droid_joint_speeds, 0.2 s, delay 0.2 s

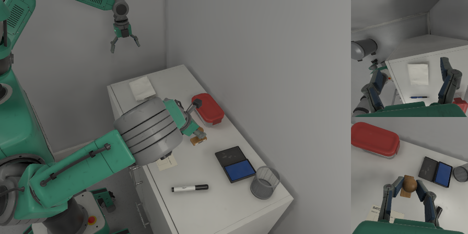R joints 132 25 32 113 -115 -39 101, 593 -236 950, 61 -3 -79, -6 -100 0, 27. L joints 133 22 14 79 -29 -59 -89, 595 380 979, 0 0 -100, 99 -15 0, 116. Torso joints 282. Base. Camera 161 -704 1709, 38 56 -73, 83 -56 1

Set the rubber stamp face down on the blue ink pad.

[-0.05, 0.23, -0.21, -0.32, 0.12, 0.18, -0.37, 0.85, 0.00, 0.00, 0.00, 0.00, 0.00, 0.00, 0.00, 0.00, 0.000, 0.000, 0.000, 0.00]
